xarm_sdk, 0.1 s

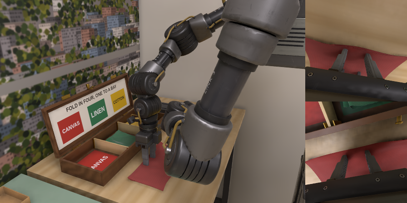R 428 37 14, -1 -1 -100, 0 -100 1, 44. L 336 36 17, 28 0 -96, 0 100 0, 44. Base. Camera 42 770 553, 42 -83 -35, -89 -45 -1
right.set_servo_cartesian([428.4, 36.7, 14.4, 179.6, 0.7, 0.0])
right.set_gripper_position(341)
left.set_servo_cartesian([336.2, 35.6, 16.6, 179.9, 16.2, 179.8])
left.set_gripper_position(341)
base.move(0.0, 0.0, 0.0)

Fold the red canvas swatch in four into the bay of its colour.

right.set_servo_cartesian([428.1, 35.2, 9.8, 179.9, 0.5, 0.0])
right.set_gripper_position(264)
left.set_servo_cartesian([334.6, 36.3, 12.6, 180.1, 16.0, 179.9])
left.set_gripper_position(32)
base.move(-0.1, 0.0, 0.0)
